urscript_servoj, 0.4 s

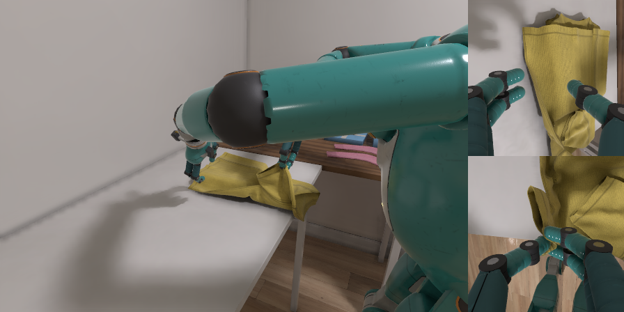R joints 84 47 -78 121 -109 65 3, 382 -7 916, 18 31 -93, 5 -95 -31, 0, tips 0 -3 142, 12 5 145, -12 9 146. L joints 79 48 -79 77 -73 40 -62, 592 72 896, 26 -57 -78, -17 -82 54, 49, tips 0 33 146, 12 -32 147, -12 -32 147. Torso joints 486. Base. Camera 158 694 1229, 44 -82 -37, -88 -48 -1
servoj([1.4578, 0.8248, -1.3644, 2.1091, -1.9075, 1.1385, 0.0561]) # right
rq_move(255) # right
set_thumb([0.000, -0.003, 0.142]) # right
set_index([0.012, 0.005, 0.145]) # right
set_middle([-0.012, 0.009, 0.146]) # right
servoj([1.3806, 0.8462, -1.3863, 1.3470, -1.2734, 0.7022, -1.0742]) # left
rq_move(156) # left
set_thumb([0.000, 0.033, 0.146]) # left
set_index([0.012, -0.032, 0.147]) # left
set_middle([-0.012, -0.032, 0.147]) # left
set_torso([0.486])
set_base([0.000, 0.000, 0.0000])

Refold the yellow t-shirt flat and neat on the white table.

servoj([1.3679, 0.9828, -1.3466, 2.1671, -1.8921, 1.0035, 0.0180]) # right
set_thumb([0.000, 0.012, 0.134]) # right
set_index([0.012, -0.008, 0.139]) # right
set_middle([-0.012, -0.008, 0.138]) # right
servoj([1.3828, 0.8473, -1.3869, 1.3490, -1.2749, 0.7022, -1.0716]) # left
rq_move(155) # left
set_thumb([0.000, 0.034, 0.146]) # left
set_index([0.012, -0.033, 0.147]) # left
set_middle([-0.012, -0.033, 0.147]) # left
